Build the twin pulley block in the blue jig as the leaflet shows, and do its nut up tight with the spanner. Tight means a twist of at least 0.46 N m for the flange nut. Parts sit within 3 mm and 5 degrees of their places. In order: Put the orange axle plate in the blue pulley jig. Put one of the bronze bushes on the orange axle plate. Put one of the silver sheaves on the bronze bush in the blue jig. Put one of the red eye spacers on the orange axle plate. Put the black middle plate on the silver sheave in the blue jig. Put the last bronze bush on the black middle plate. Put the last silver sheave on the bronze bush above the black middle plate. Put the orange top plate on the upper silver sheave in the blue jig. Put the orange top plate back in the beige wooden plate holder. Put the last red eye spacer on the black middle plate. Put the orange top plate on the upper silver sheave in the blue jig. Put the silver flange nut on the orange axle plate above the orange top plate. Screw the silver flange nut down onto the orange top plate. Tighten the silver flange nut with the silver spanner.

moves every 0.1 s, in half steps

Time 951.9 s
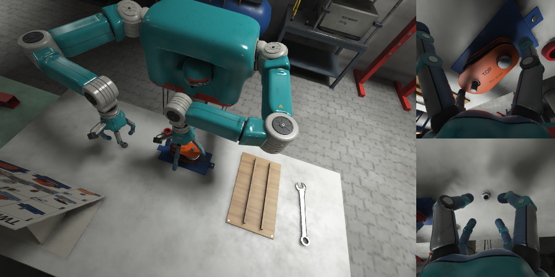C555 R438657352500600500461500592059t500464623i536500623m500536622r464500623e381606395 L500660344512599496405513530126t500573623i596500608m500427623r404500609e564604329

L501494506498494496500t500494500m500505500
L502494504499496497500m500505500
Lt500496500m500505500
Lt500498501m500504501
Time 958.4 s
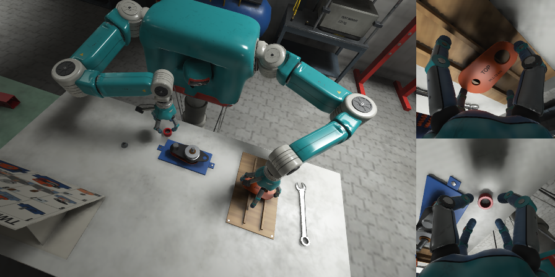C555 R479661372499600500549501587059t500464623i536500623m500536622r464500623e407616377 L570667312501600500409501542117t500565624i575500622m500435624r424500622e629600352

L501518503
R501498503 L499508502
L499502502
hold
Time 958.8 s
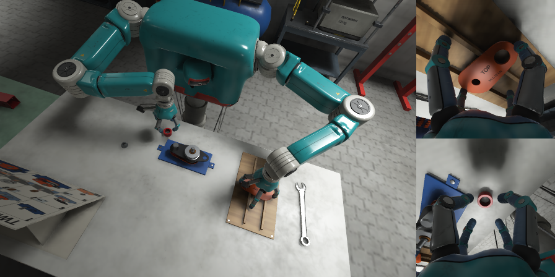C555 R479661372500600499549501587059t500464623i536500623m500536622r464500623e408616377 L570670312501600500409501542117t500565624i575500622m500435624r424500622e629601351

hold
hold
R502516501 Lt500490502m500515503
R504536501500502500500 Lt500501500m500500501
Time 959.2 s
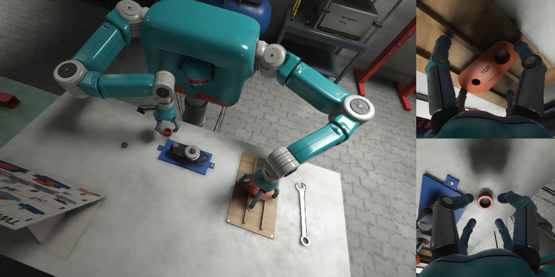C555 R480664372500600499549501587059t500464623i536500623m500536622r464500623e408617377 L570670312501600500409501542118t500566624i575500622m500434624r424500622e629601351

R506540502 Lt500502500m500499500
R503534502500500500500 Lt500502500m500498500
R501526503 L499494502t500503500m500497500
R501516503 L499490502t500503500m500497500
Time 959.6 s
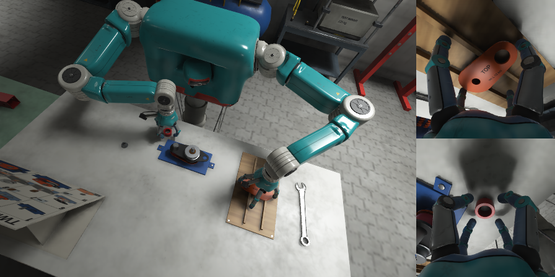C555 R480671372499600500550501587059t500464623i536500623m500536622r464500623e408622379 L570669312501600500409501542125t500569623i575500622m500431624r424500622e629601351

R500508500 L500474500t500503500i504500498m500497500r496500498
L500460500499502502500t500502500i512500494m500498500r489500494
L500462500499510502500i514500492m500498500r488500493
L503470502500518500500t500501500i513500492r489500493
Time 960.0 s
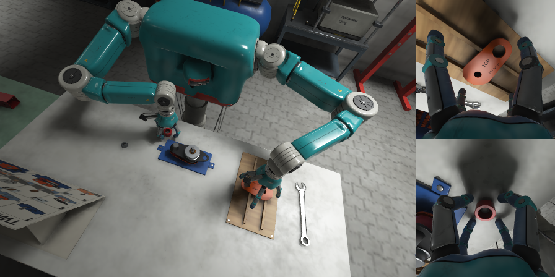C555 R480672372500600500550501587059t500464623i536500623m500536622r464500623e408622379 L570663312500600499412500547126t500572623i586500616m500428624r415500617e630598352

L502480501500528500500i510500493r490500493
L500488500500534500500i508500494r492500494
L502494501500534500500r494500495
L502494501500534500500r496500496
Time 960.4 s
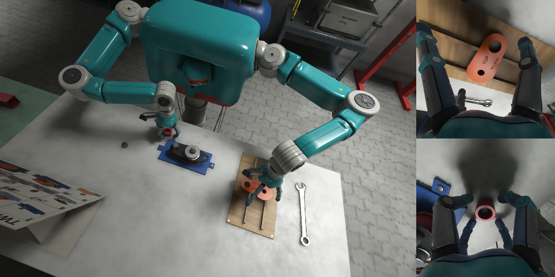C555 R480672372500600500550501587059t500464623i536500623m500536622r464500623e408622379 L570661312500600499426500567126t500573623i595500610m500428624r406500610e630597352

L502494501500536500500r497500498
L502494501500536500500i501500499e499490497
L502494501500534500500
L502494501500536500500
